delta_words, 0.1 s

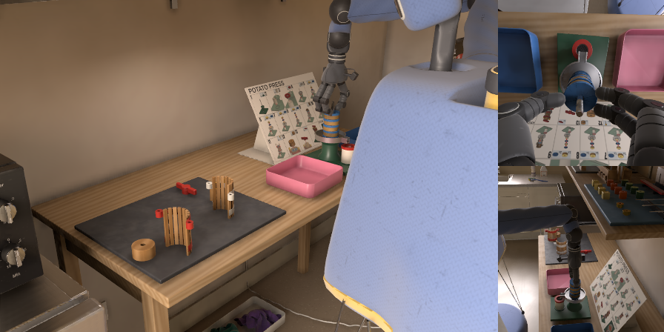R 297 454 1656, -2 100 2, -70 0 -71, 46, tips 0 -37 160, 15 32 161, -15 32 160. Base. Camera 645, 0 37 93, 100 0 0

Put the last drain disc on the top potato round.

R right 0 open 2t500498502i500502500m500502500 B500500500
